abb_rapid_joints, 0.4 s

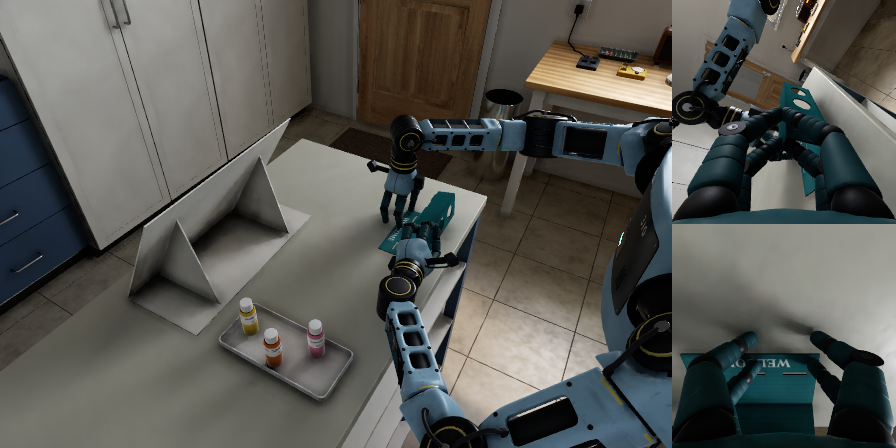R joints 63 35 -63 75 -114 95 -53, 555 -224 17, 0 0 -100, -6 -100 0, 54, tips 19 -35 131, 19 35 131, -19 35 132, -19 -35 132. L joints 43 32 -69 94 138 -30 -64, 447 -99 94, 7 -99 -8, -43 4 -90, 0, tips 19 3 131, 19 -6 131, -19 -8 131, -19 4 129. Torso joints 682. Base. Camera 269 654 757, 36 -67 -65, -89 -46 -1
T_ROB_R: MoveAbsJ [63.2,34.9,-62.6,74.8,-113.6,94.6,-53.2], vmax, fine, tool0;
T_ROB_R: g_MoveTo 53.9;
T_ROB_R: Set_thumb [18.6,-35.0,131.1];
T_ROB_R: Set_index [18.6,35.0,131.0];
T_ROB_R: Set_middle [-18.6,35.0,131.5];
T_ROB_R: Set_ring [-18.6,-35.1,131.7];
T_ROB_L: MoveAbsJ [43.2,31.9,-68.7,94.4,138.1,-29.7,-63.8], vmax, fine, tool0;
T_ROB_L: g_MoveTo 0.0;
T_ROB_L: Set_thumb [18.6,3.2,130.5];
T_ROB_L: Set_index [18.6,-6.2,131.2];
T_ROB_L: Set_middle [-18.6,-8.1,130.7];
T_ROB_L: Set_ring [-18.6,4.3,129.0];
Set_torso [682.3];
Set_base [0.0,0.0,0.0];

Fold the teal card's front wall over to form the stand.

T_ROB_R: MoveAbsJ [62.2,35.0,-63.0,74.5,-114.2,92.9,-53.5], vmax, fine, tool0;
T_ROB_R: g_MoveTo 54.3;
T_ROB_R: Set_thumb [18.6,-35.3,131.1];
T_ROB_R: Set_index [18.6,35.4,131.1];
T_ROB_R: Set_middle [-18.6,33.7,132.8];
T_ROB_R: Set_ring [-18.6,-34.1,131.7];
T_ROB_L: MoveAbsJ [58.3,32.5,-82.6,93.7,138.0,-20.5,-33.2], vmax, fine, tool0;
T_ROB_L: Set_thumb [18.6,-20.3,115.3];
T_ROB_L: Set_index [18.6,28.3,105.4];
T_ROB_L: Set_middle [-18.6,25.7,106.2];
T_ROB_L: Set_ring [-18.6,-25.6,107.4];
Set_torso [681.3];
Set_base [-0.1,0.0,0.0];
